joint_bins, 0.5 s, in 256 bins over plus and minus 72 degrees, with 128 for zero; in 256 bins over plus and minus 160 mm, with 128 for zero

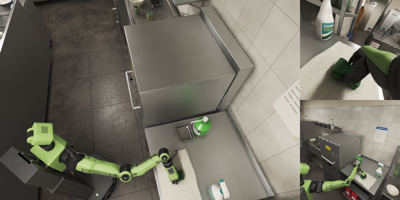R joints 43 64 56 -103 90, 368 -771 35, 12 -24 -96, -68 -72 10, 39, tips 16 18 125, 21 72 125, 4 72 125, -13 70 122. Torso joints 540. Camera 99 -766 1403, 44 30 -85, 53 -84 -3

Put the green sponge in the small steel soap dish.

131 128 128 127 125 75 128 126 129 128 129 128 128 128 128 128 127 128 128
